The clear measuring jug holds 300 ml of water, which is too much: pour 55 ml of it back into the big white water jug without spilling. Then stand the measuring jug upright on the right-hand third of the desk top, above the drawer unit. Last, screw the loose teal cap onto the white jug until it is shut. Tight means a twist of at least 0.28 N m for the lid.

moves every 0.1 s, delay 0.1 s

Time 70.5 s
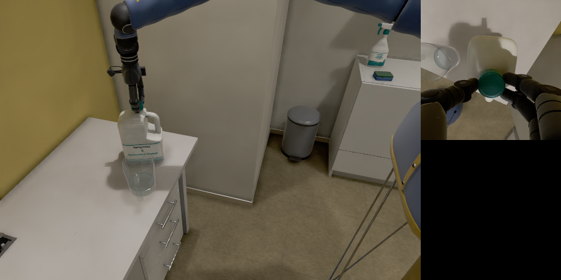C539 R427661507500600500490500600036t500469676i515529677m485527677e534537498

R500500502
R500500503
R501499502
R502499500
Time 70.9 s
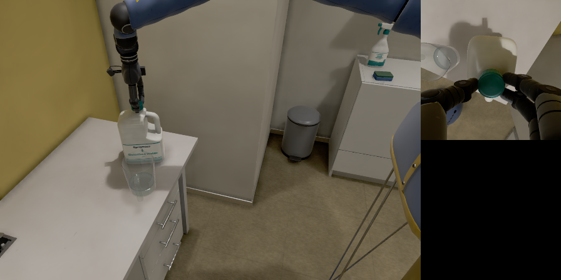C539 R427661508500600500490500599036t500469676i515529677m485526677e533537498

R503500499
R503501499
hold
R502502500
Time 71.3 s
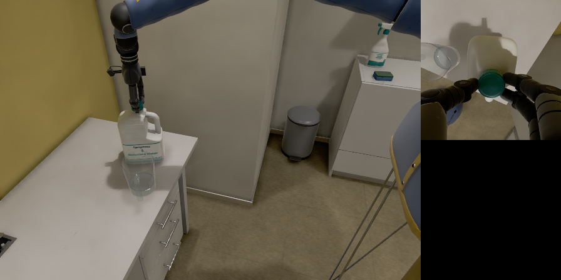C539 R427661507500600500490500599036t500469676i515529677m485526677e534537498

R502501502
R503500501
R503501500
R502501499
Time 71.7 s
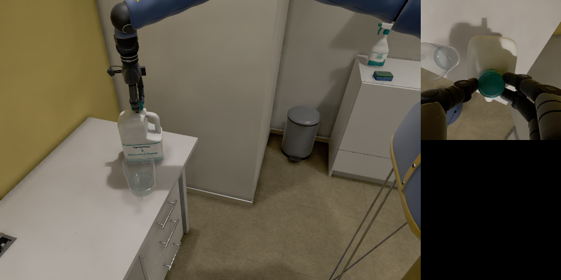C539 R427661507500600500490500599036t500469676i515529677m485526677e534537499

R502502499
hold
hold
R503501501
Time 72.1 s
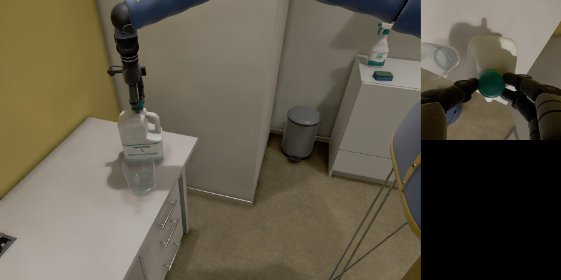C539 R427661507500600500490500599036t500469676i515529677m485526677e534537498

R503501502
R503500503
R504499503
R503500500
